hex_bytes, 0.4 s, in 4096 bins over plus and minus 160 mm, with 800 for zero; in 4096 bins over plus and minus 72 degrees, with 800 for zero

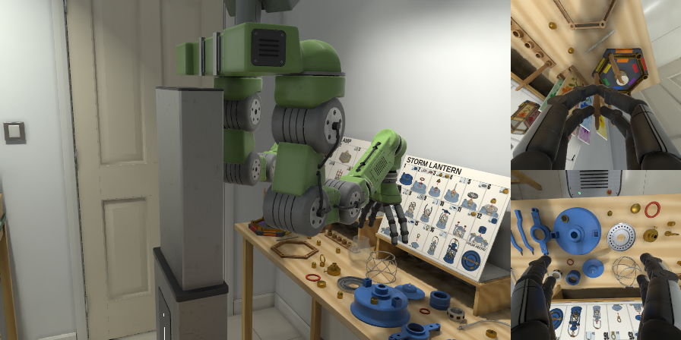R 374 416 1174, 0 100 0, -39 0 92, 126, tips 18 -74 147, 18 74 147, -18 74 147, -18 -74 147. L 158 427 1714, 5 96 26, -98 0 18, 0, tips 18 7 146, 18 -4 146, -18 -9 146, -18 14 146. Base. Camera 1431, 0 20 98, 100 -2 0

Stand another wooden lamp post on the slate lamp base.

80080080080080080000080080080080080080080080080080080080070BCA288D7C780871AFFF800800800800800800800800800800800800800800800
